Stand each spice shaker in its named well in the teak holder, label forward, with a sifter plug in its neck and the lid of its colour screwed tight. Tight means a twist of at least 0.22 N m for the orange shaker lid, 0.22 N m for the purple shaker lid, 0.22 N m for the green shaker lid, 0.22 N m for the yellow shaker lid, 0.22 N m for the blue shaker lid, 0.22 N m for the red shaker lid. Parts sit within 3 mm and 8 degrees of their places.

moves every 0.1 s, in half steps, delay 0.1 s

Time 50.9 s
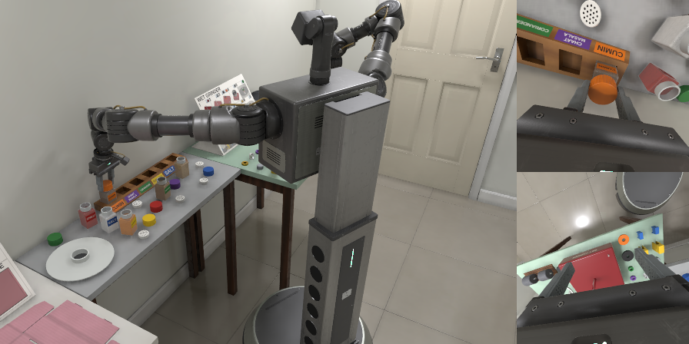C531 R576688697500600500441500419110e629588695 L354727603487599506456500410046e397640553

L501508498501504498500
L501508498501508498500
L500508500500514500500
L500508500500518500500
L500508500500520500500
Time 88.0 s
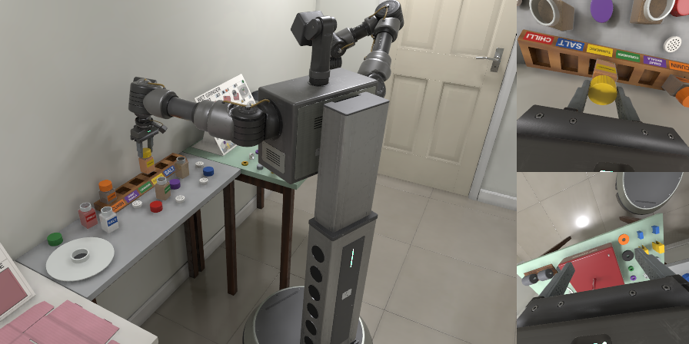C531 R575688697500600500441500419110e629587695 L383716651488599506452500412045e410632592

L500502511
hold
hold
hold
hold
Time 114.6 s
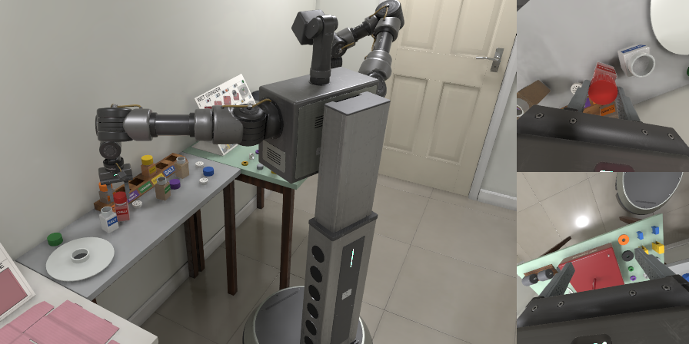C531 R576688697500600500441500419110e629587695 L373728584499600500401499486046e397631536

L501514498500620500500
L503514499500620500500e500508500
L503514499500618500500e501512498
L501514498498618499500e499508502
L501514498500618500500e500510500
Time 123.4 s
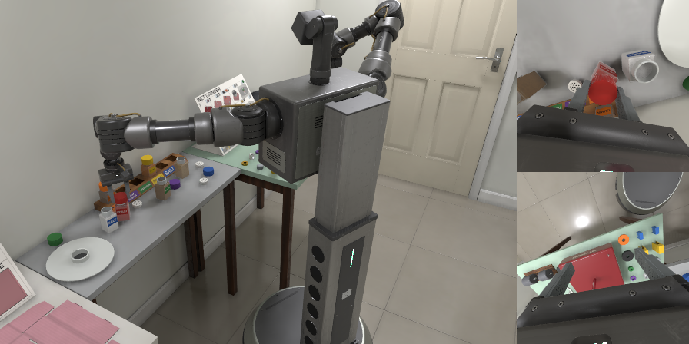C531 R576688697500600500441500419110e629587695 L373729584500600500404500472045e397638534

L500512500500614500500e498492506
L500512500500614500500e498492506
L502512501500614500500e498490506
L502512501500614500500
L501512498500614500500
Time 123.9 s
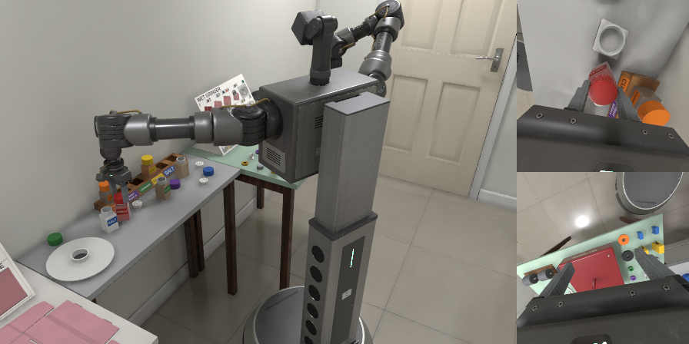C531 R576688697500600500441500419110e629587695 L373729585500600500425500566045e397635535

L499512497500616500500
L499512497500614500500
L499512497500614500500e499488504
L501512498500614500500
L501512498500614500500
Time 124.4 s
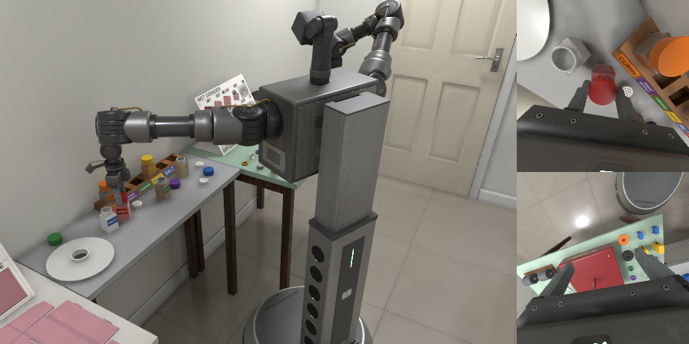C531 R576688697500600500441500419110e629587695 L373729584500600500517500599045e397632536

L499512497500614500500
L499512497501614498500e500506500
L500512496501614498500e500502500
L500512496500614500500e501508498
L500512496500614500500e501506498
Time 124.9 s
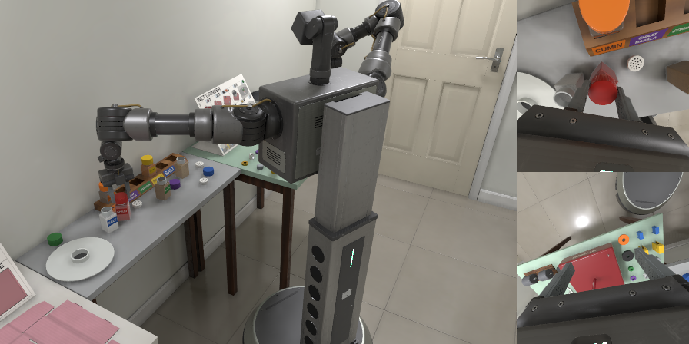C531 R576688697500600500441500419110e629587695 L373730584500600500593500538045e397632536

L500512496501616498500e500506496
L499512497501614498500e500508500
L499512497500614500500
L499512497500612500500
L499510497500598500500
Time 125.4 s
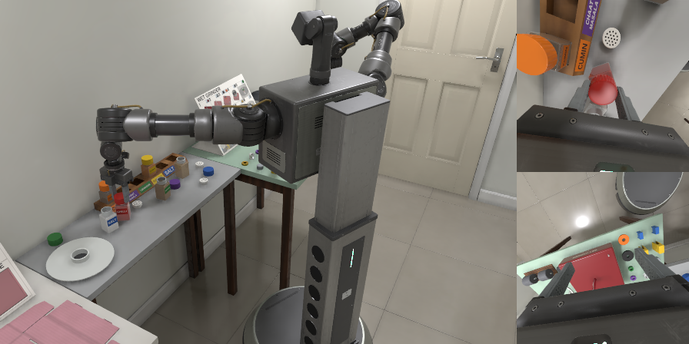C531 R576688697500600500441500419110e629587695 L373730584500600500581501441045e397631536

L499508497498574499500
L499506497500544500500
L497504497
L499502497
L499502497
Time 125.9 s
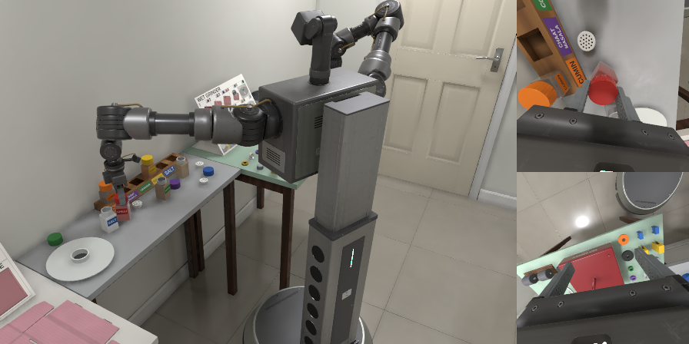C531 R575688697500600500441500419110e629587695 L373730584500600501547501412045e397631536

hold
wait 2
L499498497
L499496497498496499500
L500496500500474500500
L501496503500446500500
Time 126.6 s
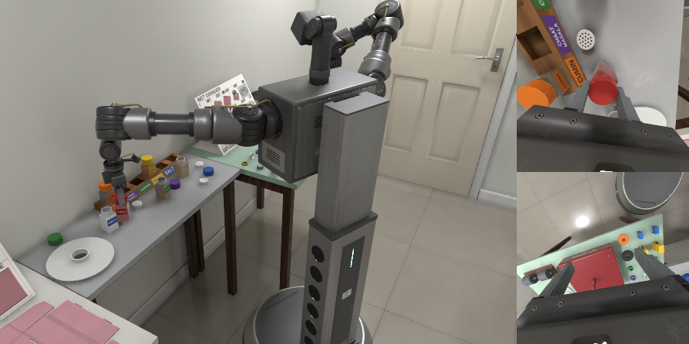C531 R575688697500600500441500419110e629587695 L373729584500600500550500413045e397631536

L502498501500418500500
L500498500500398500500
L501500498500390500500e500504496
L500500500500388500500
L502500501500388500500
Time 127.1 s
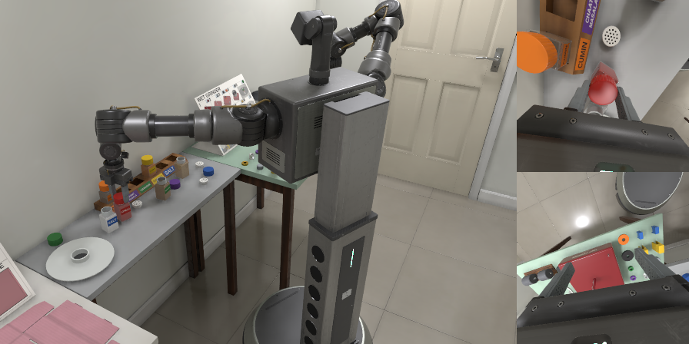C531 R575688697500600500441500419110e629587695 L373729584500600500597500478045e397633535

L503500499500388500500
L503498499500388500500
L502500501500388500500
L500500500500388500500
L500500500500388500500e501502498
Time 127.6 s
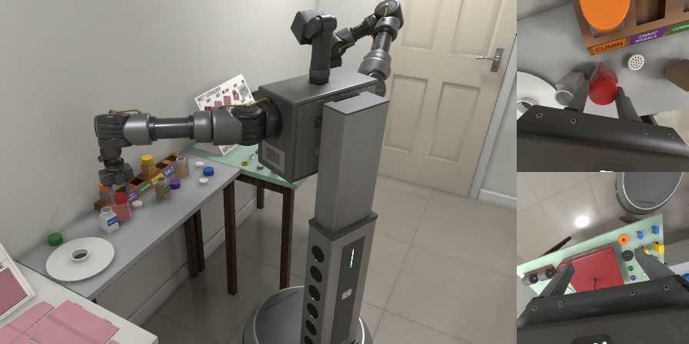C531 R575688697500600500441500419110e629587695 L373729584500600500571500571045e397636534

L502498501500388500500
L501498503500388500500
L502500501500388500500
L500500500500388500500
L500500500500388500500
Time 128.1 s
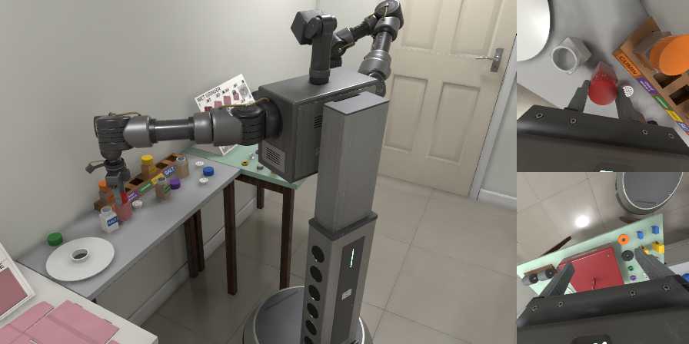C531 R575688697500600500441500419110e629587695 L373729584500600500478500598045e397638533

L500498500500388500500
L499498502500388500500e499504502
L500500500501388498500e499492502
L500498500501388498500
L500498500500392500500
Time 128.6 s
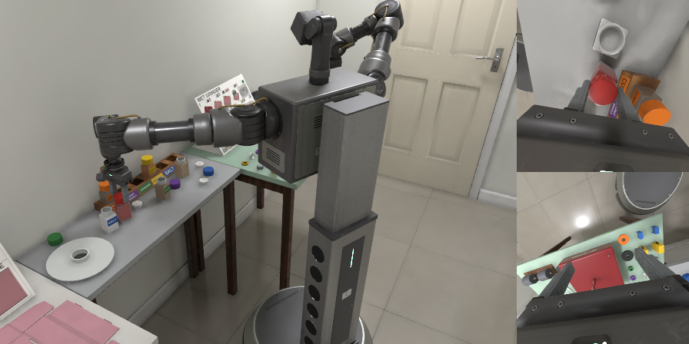C531 R575688697500600500441500419110e629587695 L373729584500600501406500533045e397639533

L500502500498406499500
L500502500500426500500
L500502500500458500500
L500502500500484500515
L502502501500498500510
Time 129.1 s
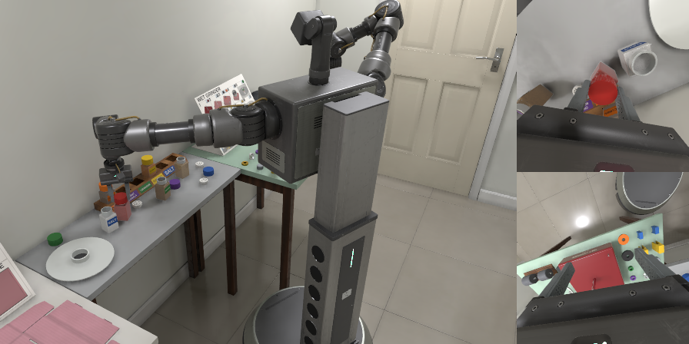C531 R575688697500600500441500419110e629587695 L373730584500600500405500470045e397641533

hold
L500500500
hold
hold
L500500500502502501500
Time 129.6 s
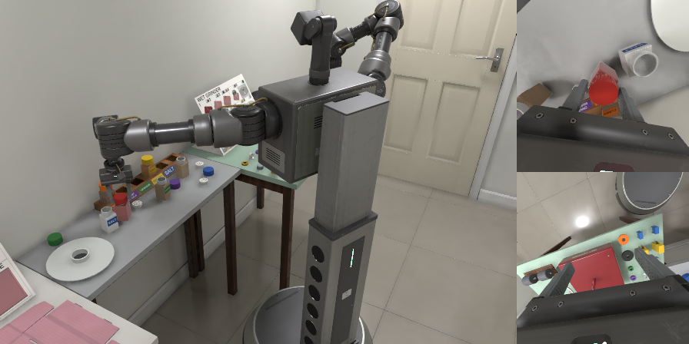C531 R575688697500600500441500419110e629587695 L373730584500600500405500470055e397641533

L500498500506510502500
L501498498514522503500
L501498498526542504500e511490438
L500500500537556503500
L500498500533550502500
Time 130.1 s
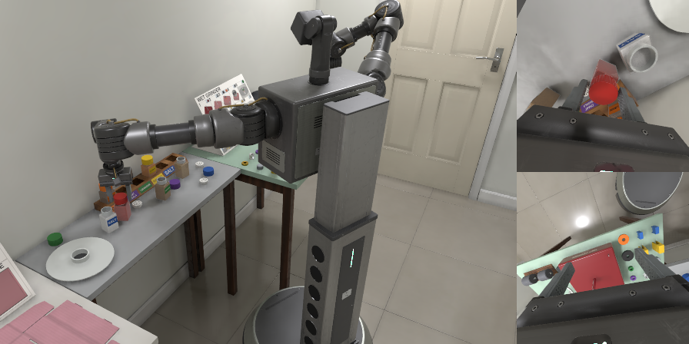C531 R575688697500600500441500419110e629587695 L373730585500599517400501497055e399640522

L500498500523534500500
L501498503513518501500
hold
hold
hold
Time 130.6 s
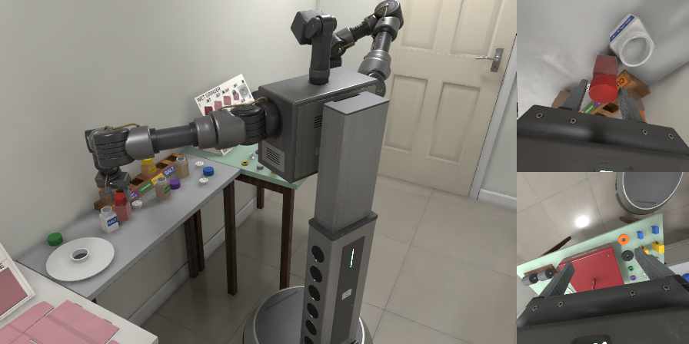C531 R575688697500600500441500419110e629587695 L373729585503596528401500513055e401640517

hold
hold
hold
L498500499
L498500499500500500478
hold
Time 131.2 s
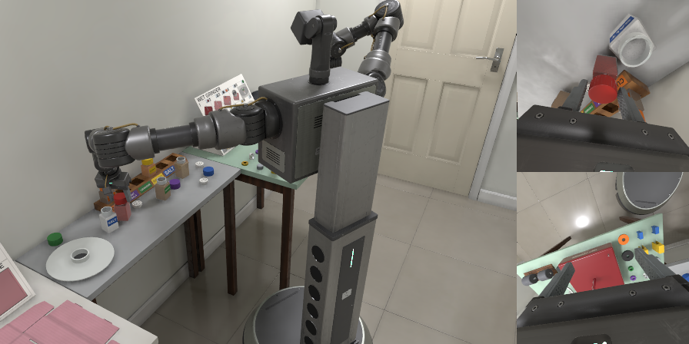C531 R575688697500600500441500419110e629587695 L373730584503596528401500513050e401640517

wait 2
L500502500
L501506498
L501512498500504500500
L501512498500524500500
L501512498498550499500
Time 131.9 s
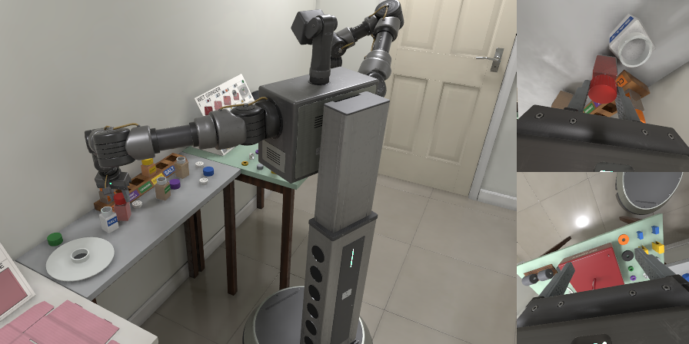C531 R576688697500600500441500419110e629587695 L373730584504596528401500516045e400640518

L499514497498576499500
L499514497498594499500
L501514498500602500500
L501514498499604502500
L499514497499604502500e489484590
